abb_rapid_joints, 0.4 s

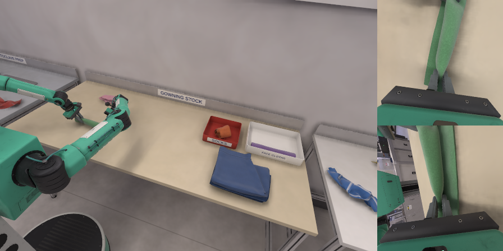R joints 88 9 -111 44 -34 108 -47, 621 -52 27, -76 26 -59, 61 -1 -79, 11. L joints 110 35 -123 105 -89 46 -25, 626 124 28, 27 -25 -93, -96 3 -28, 12. Torso joints 530. Base. Camera -243 -822 901, 76 17 -62, 27 -96 7
T_ROB_R: MoveAbsJ [88.2,8.5,-110.6,44.3,-33.6,107.6,-47.1], vmax, fine, tool0;
T_ROB_R: g_MoveTo 10.9;
T_ROB_L: MoveAbsJ [109.7,35.0,-123.2,104.6,-89.0,45.8,-25.5], vmax, fine, tool0;
T_ROB_L: g_MoveTo 11.6;
Set_torso [529.8];
Set_base [0.0,0.0,0.0];

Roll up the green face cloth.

T_ROB_R: MoveAbsJ [89.6,10.5,-110.1,48.9,-33.0,106.4,-44.8], vmax, fine, tool0;
T_ROB_R: g_MoveTo 41.2;
T_ROB_L: MoveAbsJ [109.7,35.0,-123.1,104.6,-89.0,45.8,-25.4], vmax, fine, tool0;
T_ROB_L: g_MoveTo 7.1;
